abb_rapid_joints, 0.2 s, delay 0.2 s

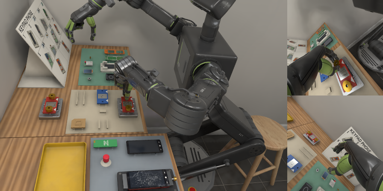R joints 115 19 -83 82 -95 82 -134, 531 -1 221, 0 0 -100, 94 35 0, 62, tips 15 8 124, 24 85 125, 7 85 125, -10 41 66, -21 39 60. L joints 118 59 -113 126 123 -51 -35, 337 126 44, 0 0 -100, 0 100 0, 16, tips 16 -32 124, 24 -64 126, 5 -61 125, -10 -41 57, -21 -40 52. Torso joints 236. Camera 374 932 656, -11 -79 -60, -99 4 12
T_ROB_R: MoveAbsJ [114.6,18.9,-82.6,82.5,-95.1,81.8,-134.0], vmax, fine, tool0;
T_ROB_R: g_MoveTo 62.4;
T_ROB_R: Set_thumb [15.4,8.0,124.1];
T_ROB_R: Set_index [23.8,85.3,125.3];
T_ROB_R: Set_middle [6.5,85.4,124.9];
T_ROB_R: Set_ring [-10.0,40.6,65.9];
T_ROB_R: Set_little [-21.4,39.1,59.5];
T_ROB_L: MoveAbsJ [118.4,58.9,-113.1,125.9,122.7,-50.9,-34.7], vmax, fine, tool0;
T_ROB_L: g_MoveTo 15.7;
T_ROB_L: Set_thumb [16.4,-31.6,124.0];
T_ROB_L: Set_index [23.6,-63.6,126.0];
T_ROB_L: Set_middle [5.4,-60.9,124.9];
T_ROB_L: Set_ring [-9.9,-41.2,56.9];
T_ROB_L: Set_little [-21.1,-40.4,51.6];
Set_torso [235.8];

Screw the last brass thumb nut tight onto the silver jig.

T_ROB_R: MoveAbsJ [114.5,19.0,-82.6,82.9,-95.2,81.6,-133.8], vmax, fine, tool0;
T_ROB_R: g_MoveTo 62.7;
T_ROB_R: Set_thumb [15.5,7.7,124.1];
T_ROB_R: Set_index [23.8,84.9,125.3];
T_ROB_R: Set_middle [6.5,85.6,125.0];
T_ROB_R: Set_ring [-10.0,40.6,66.0];
T_ROB_R: Set_little [-21.1,39.2,59.0];
T_ROB_L: MoveAbsJ [113.8,55.1,-109.2,120.1,130.5,-59.0,-52.7], vmax, fine, tool0;
T_ROB_L: g_MoveTo 0.9;
T_ROB_L: Set_thumb [15.4,-54.5,115.0];
T_ROB_L: Set_index [21.1,-47.7,120.7];
T_ROB_L: Set_middle [5.6,-51.1,120.6];
T_ROB_L: Set_ring [-10.5,-41.7,56.5];
T_ROB_L: Set_little [-21.0,-41.2,50.8];
Set_torso [237.9];
